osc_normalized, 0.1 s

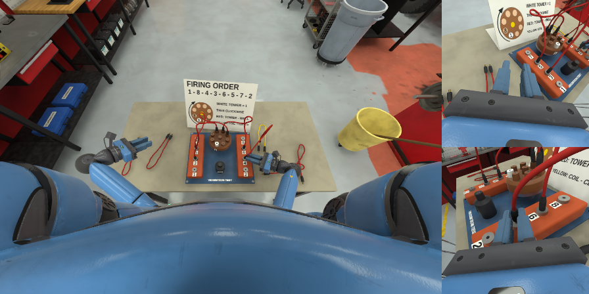R 407 -153 88, 41 88 -24, 91 -42 0, 14. L 430 348 223, 66 -61 -44, -68 -73 0, 23. Base. Head 0 63. Camera 91 -1 832, 46 0 -89, 0 -100 0

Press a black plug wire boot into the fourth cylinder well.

[0.000, 0.000, 0.000, 0.000, 0.000, 0.000, 1.00, 0.000, 0.000, 0.000, 0.000, 0.000, 0.000, 0.52, 0.000, 0.000, 0.000, 0.000, 0.000]
